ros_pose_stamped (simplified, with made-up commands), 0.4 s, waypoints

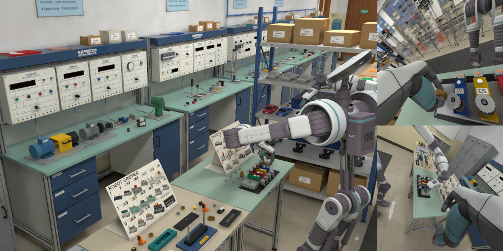R 597 -401 384, 0 0 -100, 17 99 0, 22, tips 24 29 133, 25 88 135, 9 54 92. L 558 3 67, 0 0 -100, 59 81 0, 6, tips 18 -39 153, 27 -75 155, 9 -55 88. Base. Camera -1104 1653 1169, 81 -49 -34, -52 -86 0
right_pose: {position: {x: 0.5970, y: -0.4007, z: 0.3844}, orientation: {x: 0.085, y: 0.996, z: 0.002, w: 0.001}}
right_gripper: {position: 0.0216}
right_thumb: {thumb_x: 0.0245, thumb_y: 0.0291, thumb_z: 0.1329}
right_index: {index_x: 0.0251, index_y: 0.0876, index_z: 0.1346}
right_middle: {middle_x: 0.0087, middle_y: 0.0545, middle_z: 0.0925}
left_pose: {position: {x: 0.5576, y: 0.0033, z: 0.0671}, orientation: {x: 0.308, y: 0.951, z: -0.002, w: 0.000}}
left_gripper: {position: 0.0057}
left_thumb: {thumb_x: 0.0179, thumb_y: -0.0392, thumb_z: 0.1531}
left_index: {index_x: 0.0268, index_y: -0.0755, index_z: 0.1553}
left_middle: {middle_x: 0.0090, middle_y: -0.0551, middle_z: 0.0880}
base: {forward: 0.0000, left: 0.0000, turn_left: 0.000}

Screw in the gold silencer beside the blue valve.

right_pose: {position: {x: 0.5973, y: -0.4009, z: 0.3842}, orientation: {x: 0.085, y: 0.996, z: 0.002, w: 0.001}}
right_gripper: {position: 0.0219}
right_thumb: {thumb_x: 0.0245, thumb_y: 0.0290, thumb_z: 0.1328}
right_index: {index_x: 0.0250, index_y: 0.0876, index_z: 0.1345}
right_middle: {middle_x: 0.0087, middle_y: 0.0538, middle_z: 0.0922}
left_pose: {position: {x: 0.5583, y: 0.0028, z: 0.0663}, orientation: {x: 0.309, y: 0.951, z: -0.002, w: 0.000}}
left_gripper: {position: 0.0000}
left_thumb: {thumb_x: 0.0155, thumb_y: -0.0598, thumb_z: 0.1503}
left_index: {index_x: 0.0329, index_y: -0.0557, index_z: 0.1505}
left_middle: {middle_x: 0.0090, middle_y: -0.0551, middle_z: 0.0873}
base: {forward: 0.0001, left: 0.0000, turn_left: 0.000}
